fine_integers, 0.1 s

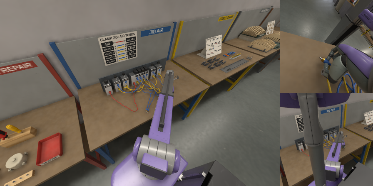R 352 -615 32, 2 -13 -99, -77 63 -10, 0, tips 17 36 104, 20 59 103, 7 31 73, -8 28 67, -16 31 58. Base. Camera 15 116 838, 51 -45 -73, -66 -75 0
35192,-61469,3169,13145,-28098,2005,0,1750,3615,10382,1956,5854,10326,683,3119,7324,-844,2826,6728,-1623,3071,5758,0,0,0

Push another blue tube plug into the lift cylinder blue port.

35703,-58804,5386,15963,-26459,2617,0,1950,5049,9445,2167,4449,9334,721,3145,7124,-853,2870,6490,-1616,3058,5664,1,23,-2
